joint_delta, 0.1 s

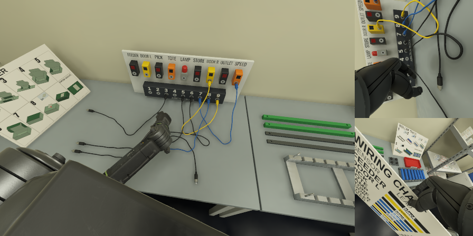R joints 42 113 -43 65 108 -72 -7, 288 -727 1273, -16 11 -98, 83 -52 -19, 0, tips 12 33 104, 18 43 105, 4 43 104, -11 41 102, -23 41 92. L joints -7 19 -19 113 -32 -64 0, 459 267 926, 22 69 -69, -96 28 -2, 14, tips 13 -21 104, 12 -58 105, 6 -36 62, -8 -34 55, -18 -32 50. Torso joints 871. Base. Head 23 54. Camera 118 25 1531, 53 23 -81, 39 -92 0

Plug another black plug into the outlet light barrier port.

R500502501502500499502500t501529484i497479488m500494497r501494497l500500500 L504433492435380478574501t500501500i500500500m500500500r500500499l500500500 B500500500
